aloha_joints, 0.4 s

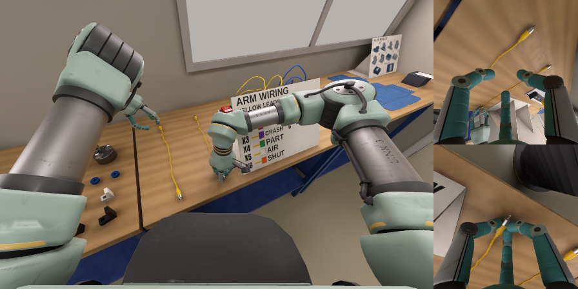R joints 97 16 -107 111 -115 87 136, 416 -20 14, 0 0 -100, -38 92 0, 6, tips 0 -16 146, 6 7 142, -6 7 142. L joints 113 -8 128 72 49 94 -71, 622 290 115, 18 -37 -91, 96 26 9, 45, tips 0 31 146, 27 -15 147, -26 -16 147. Torso joints 321. Base. Head 0 46. Camera 107 0 507, 69 0 -72, 0 -100 0
[1.976, -0.131, 2.233, 1.256, 0.864, 1.643, -1.231, 0.32, 0.000, 0.031, 0.146, 0.027, -0.015, 0.147, -0.026, -0.016, 0.147, 1.696, 0.271, -1.872, 1.929, -2.003, 1.525, 2.369, 0.05, 0.000, -0.016, 0.146, 0.006, 0.007, 0.142, -0.006, 0.007, 0.142, 0.321, 0.000, 0.000, 0.000, 0.001, 0.800]

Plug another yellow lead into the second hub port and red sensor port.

[1.977, -0.132, 2.233, 1.258, 0.864, 1.642, -1.232, 0.32, 0.000, 0.030, 0.146, 0.027, -0.015, 0.147, -0.026, -0.016, 0.146, 1.734, 0.271, -1.844, 1.916, -1.956, 1.553, 2.332, 0.05, 0.000, 0.006, 0.133, -0.012, -0.007, 0.127, 0.012, -0.007, 0.127, 0.321, 0.000, 0.000, 0.000, 0.002, 0.800]
